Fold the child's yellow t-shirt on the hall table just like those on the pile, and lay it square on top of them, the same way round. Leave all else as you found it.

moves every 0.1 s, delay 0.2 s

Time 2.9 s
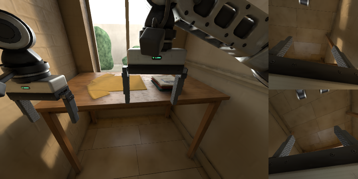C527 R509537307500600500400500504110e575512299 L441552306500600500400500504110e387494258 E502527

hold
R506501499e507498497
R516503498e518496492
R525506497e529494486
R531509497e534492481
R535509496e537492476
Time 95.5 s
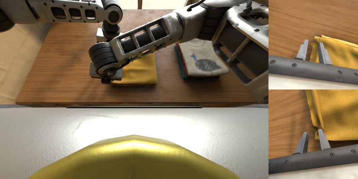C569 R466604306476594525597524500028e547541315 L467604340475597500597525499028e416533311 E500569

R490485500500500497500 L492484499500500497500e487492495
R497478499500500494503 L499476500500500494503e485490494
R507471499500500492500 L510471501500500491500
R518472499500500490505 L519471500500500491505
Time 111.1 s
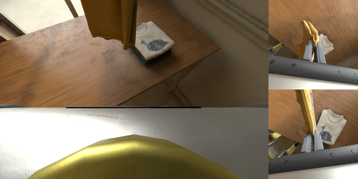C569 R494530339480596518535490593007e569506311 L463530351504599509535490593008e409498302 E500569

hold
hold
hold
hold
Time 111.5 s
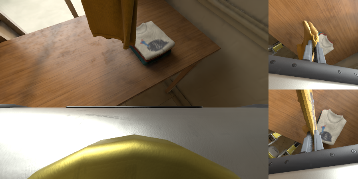C569 R494530339480596518535490593007e569506311 L463530351504599509535490593008e409498302 E500569

hold
hold
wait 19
R503500505501497499500 L502500501501497500500
R506500510502495499500 L504500503502495499500
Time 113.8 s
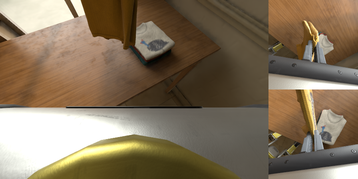C569 R494530339480596518535490593007e569506311 L463530351504599509535490593008e409498302 E500569

R508500513503494499500 L506500505503494499500
R509500513503493499500 L506500506503493499500
R510500514504492499500 L507500507504491499500
R510500517505491499500 L508501507505491499500
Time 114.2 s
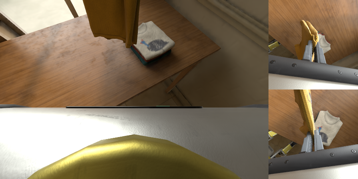C569 R497530344480596520528486595007e570506311 L465530353504599513528487595008e410498302 E500569

R511500518505490499500 L508501507505491499500
R511501518505490499500 L508501508505490499500e505494500
R511501520506490500500 L509501508506490499500
R512501521506490500500 L510500508506489500500
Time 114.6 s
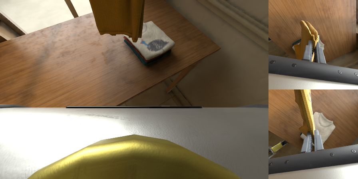C569 R501530351479595523514480597007e573507311 L468530356503598520515480597008e412497302 E500569

R512501521507489500500 L511501508506489500500
R512501521507489499500 L511501509507489500500
R511501521507489500500 L510501509508489500500
R509501522507489501500 L510501509508489501500
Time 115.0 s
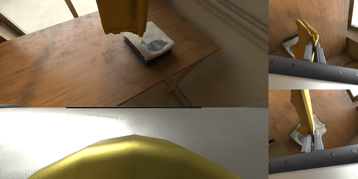C569 R506531359475593528499471596007e576510310 L473531359500596528499472596008e415495303 E500569

R509501522508489501500 L511502509507489501500
R509501522508489501500 L512503508508489501500
R509503522508489501500 L511503509508489501500
R508504522508489502500 L511504509508489502500
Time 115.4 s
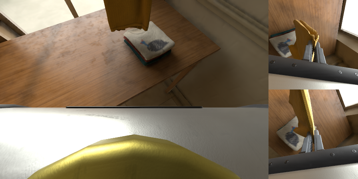C569 R511531369469589533484461591007e579512310 L477532363493592538484461591008e420494304 E500569

R508504521509490503500 L511504509508489502500
R508504520508490503500 L511505508508490503500
R507504519508490503500 L510504508508490503500
R505505518508491503500 L509505509508490503500
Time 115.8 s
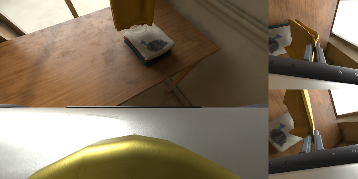C569 R514533378461584538472450582007e581516310 L482533367484587547472450582008e427493306 E500569

R505505517507492503500 L509505509507491503500
R505504516507492503500 L509505508506492503500e522499501
R504504515507492503500 L508504507506493503500
R504505513506493503500 L508503506506493503500
